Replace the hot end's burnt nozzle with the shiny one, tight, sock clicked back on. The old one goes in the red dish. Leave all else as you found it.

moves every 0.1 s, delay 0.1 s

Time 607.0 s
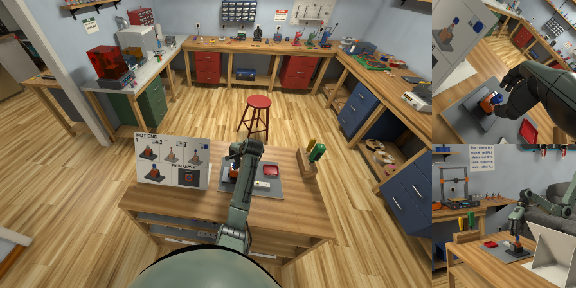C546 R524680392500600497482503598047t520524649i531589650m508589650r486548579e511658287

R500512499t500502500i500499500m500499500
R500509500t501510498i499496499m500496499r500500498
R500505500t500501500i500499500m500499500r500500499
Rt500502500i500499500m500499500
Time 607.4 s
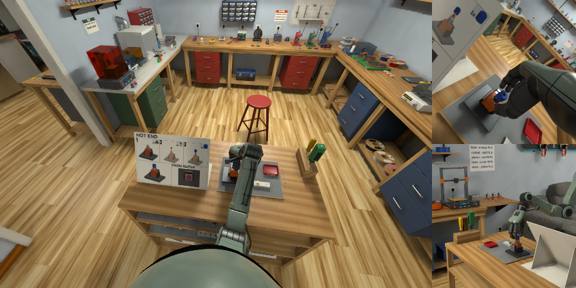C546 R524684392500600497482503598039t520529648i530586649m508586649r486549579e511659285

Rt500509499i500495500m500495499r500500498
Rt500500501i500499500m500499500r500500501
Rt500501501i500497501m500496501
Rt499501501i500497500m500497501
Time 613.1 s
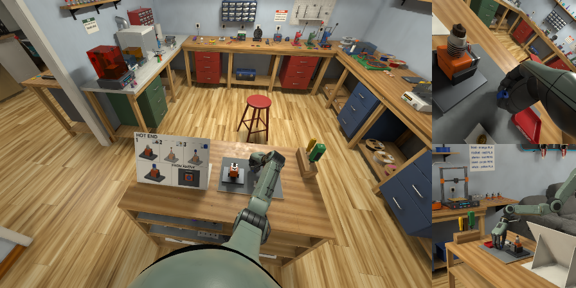C546 R556708402500600497482503598016t519540648i531574650m508574649r486551567e527648296

R500502500
R500503500
hold
R500500500
hold
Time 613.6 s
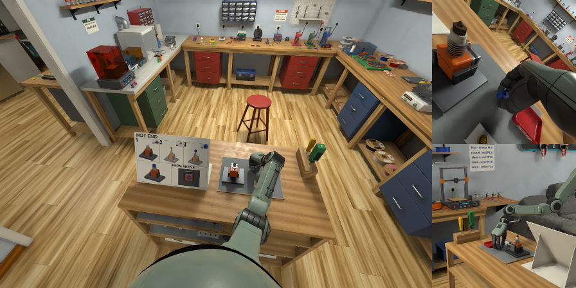C546 R556709402500600497482503598016t519540648i531574650m508574649r486551567e527648296

hold
Rt502513496i499493498m500494498
Rt500501500i500499500m500499500
Rt500499500i500501500m500501500
hold
Rt500500499i500501500m500501500
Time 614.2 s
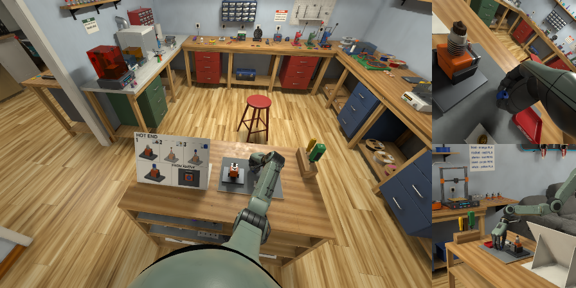C546 R556709402500600497482503598020t519537649i532575650m508576650r486551567e527648296

Ri500501500m500501500
Rt500496500i500505500m500505500r500500501
Rt500490500i499510499m500510499r500498506
Ri499508500m500508500
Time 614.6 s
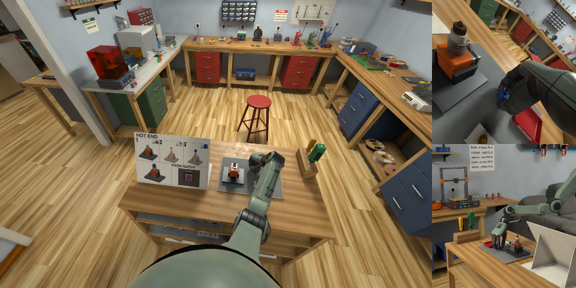C546 R556709402500600497482503598025t519535648i532578650m508579650r486551568e527648296

Rt500495500i499504500m500503500r500499506
Rr500499507
Ri500499500r500499506
hold
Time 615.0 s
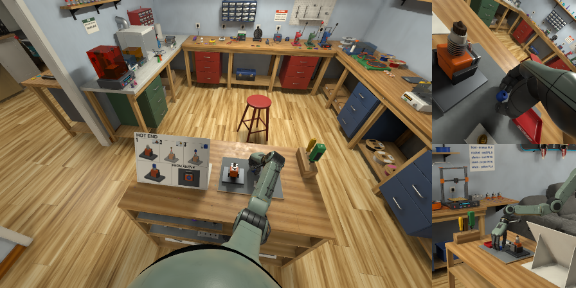C546 R556709402500600497482503598037t519528648i530584650m508584650r486549577e527648296

Rr500500502
hold
hold
R500484500
R499468500500501500500
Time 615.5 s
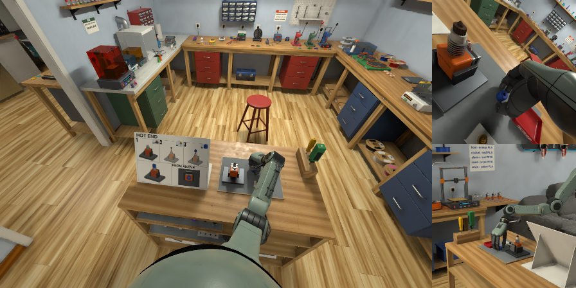C546 R556707402500600497482503598037t519528649i531584650m508584650r486548580e527649296

R496462499500508500500
R493464497500515500500
R491464497499517500500
R491465498499518500500t500501500i500499500m500499500
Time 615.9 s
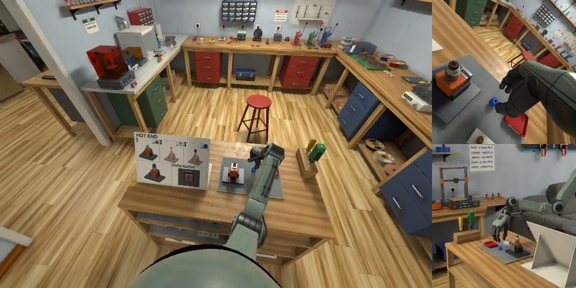C546 R554690401500600498501502600037t519528649i531584650m508584650r486548580e523652294

R487473497500518500500t501504500m500498500
R483481495500518500500t500501500m500499500
R480484494499518500500t501503500i500499500m500499500
R479484494499518500500t501508498i500496499m500496499r500500497
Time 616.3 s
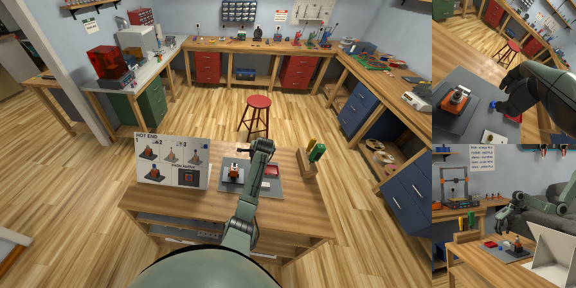C546 R547680399499600498529502596033t519531648i531583650m508582650r486548580e516655292

R479484494500518500500t500499500i500501500m499500500r501500500
R479486494500518500500t500504499i500498500m500498499r500500499
R479492494499517500500t499497501i500501501m500500501r500500502
R477498494499517500500t500500501
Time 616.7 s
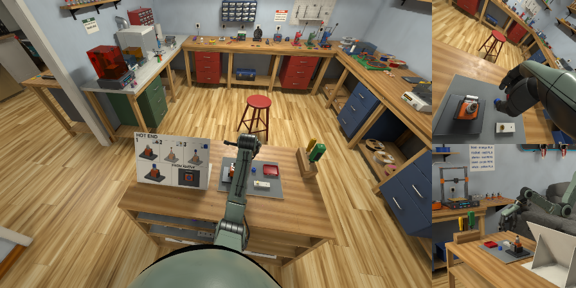C546 R538674395499600499554502584028t520534648i531581650m508580649r487548579e509656291

R476502494499516500500t501508498i499496499m500496499r500500499
R476502494499516500500t500500501i500497500m500499500r500500501
R476501493499516500500t500503499m500498499r500500499
R478502493499516500500t499496501i501501501m500500501r500500501
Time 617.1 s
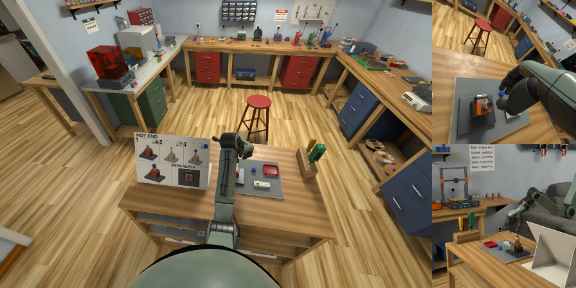C546 R528674392498600499573502568024t520536648i530579650m508578649r487548580e501657291

R487508496500517500500t500499500i501500500
R496514500500516500500t500505499i500497499m500498499r500500499
R500513501499510500500t500499501i500499500m500499500r500500501
R500510500r500500501
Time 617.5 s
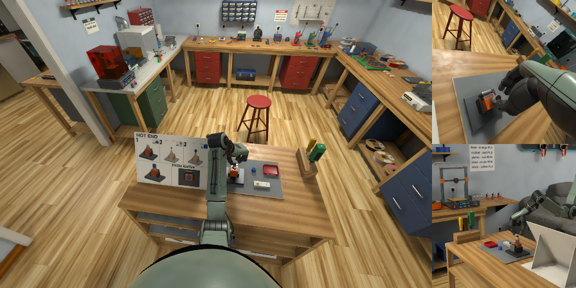C546 R524679391498600499586502550021t520538648i531577650m508577649r487548579e498656292

R500508500m500501501r500500501
R500507500t500499500
hold
hold
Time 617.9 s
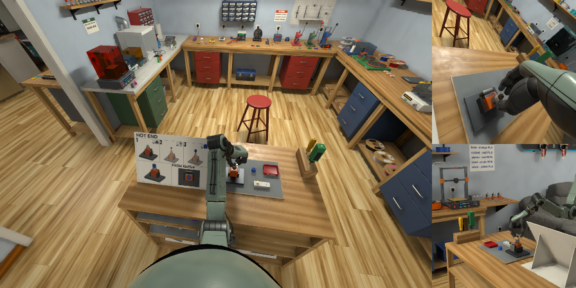C546 R524682391498600499587502550025t520535649i531578650m508578650r487548580e498657292

R500500500
hold
Rt500502500i500498500m500498500
R500501500t500504499i499497499m500498499r500500499
R500503500t500501500i500498500m500499500
Rt500504500i500496500m500496500
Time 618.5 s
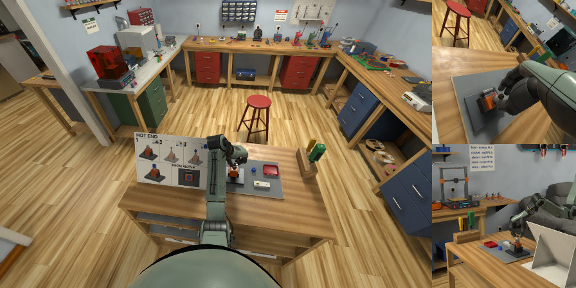C546 R524682391498600499586502550020t520537648i531576650m508576649r487548580e498657292

Ri500496500
Rt500504500i500495500m500495500
Rt500504500i500495500m500495500
Rt500504500i500495500m500495500
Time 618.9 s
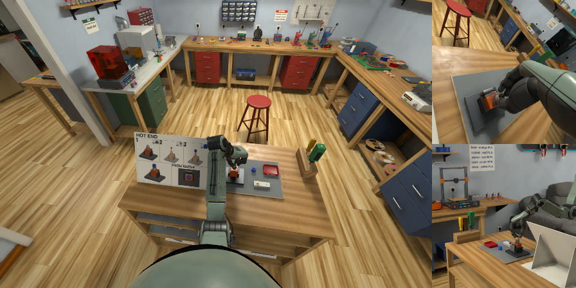C546 R524683391498600499586502550013t520540649i531571650m508572650r487548579e498657291

Rt500504500i500495500m500495500
Rt500499500m500495500
Ri500500499m500494500
Rt500503499i499497499m500498499
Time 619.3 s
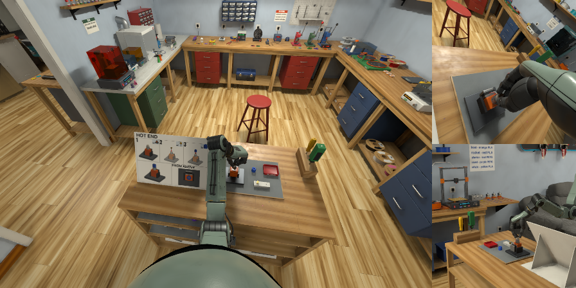C546 R524682391498600499587502550008t520540649i531568650m508567651r487548579e498657292

Rt501519494i498491497m499493496r500500498
Rt503533487i497484494m499487492r500500496
Rt503533487i497484494m499486492
R499500501500499501500t503528489i497486494m499487493r500500496
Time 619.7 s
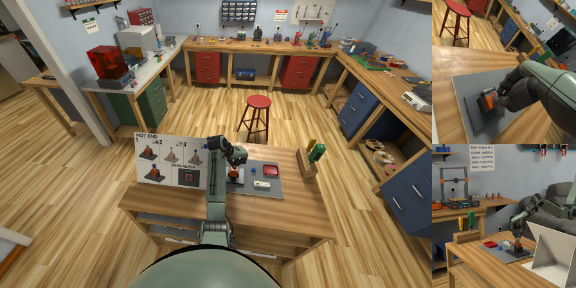C546 R524683391498600499587502550004t520544648i532566650m508566650r487548576e498657292

R499500501500495501500t503531487i496484494m499485492r500500497
R500500501500491500500t504534484i495482492m499483490r500500497
R500500501500489500500t505538481i495480491m499482489r500501497
R499500502501488501500t503538482r500501497
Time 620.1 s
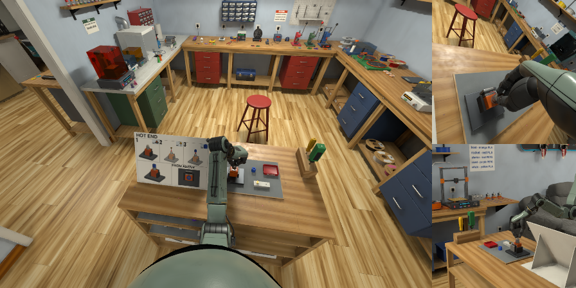C546 R524683391499600498580502560003t522544648i532567650m509566650r487549572e499658290

R499500502501488501500t502537482r500501497
R500499502500488500500m501490495r500501497
R504499502500484500500t504529485i495489495m500494498
R504499502501480501500r500501498
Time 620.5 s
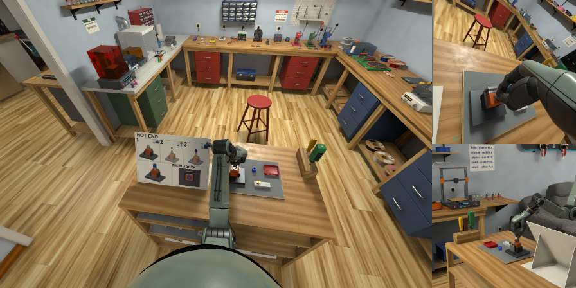C546 R524683391499600497566503575000t520554645i531559647m507554644r487550569e501660286

R503500502501478501500i496488494m500494497r500502499
R504500502500479500500i498486494
R504500502500487500500
Rt505529485m500494497
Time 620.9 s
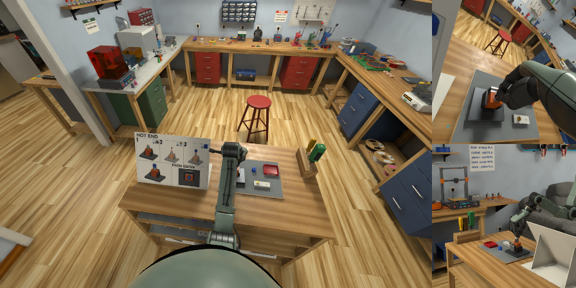C546 R524682392499600497543503590000t521555645i532559648m507553644r487552567e503661284

Rm500493497
Rt504530485
Rt503530484i494486493
R501501502
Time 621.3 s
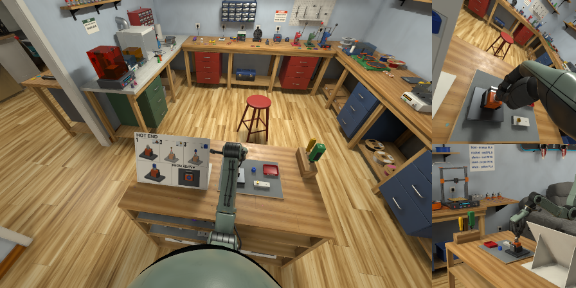C546 R524682391499600497542503591000t520555646i531559648m506552644r487552567e504661284

R502501501i495485493
R502501500
R503501500i497483492
R503501500
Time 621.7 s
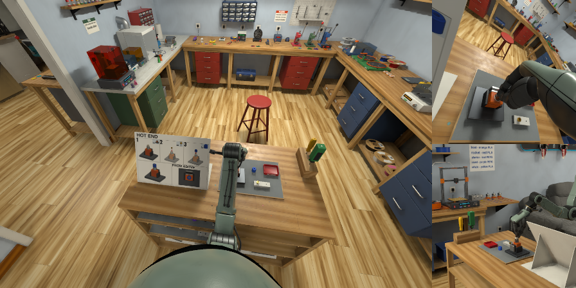C546 R524682391498600497542503591000t519555646i530559649m506552644r487552567e504661283

R502501500i496484492
R501500500i493489494m500494496
R501500500
Ri494488494m500493496
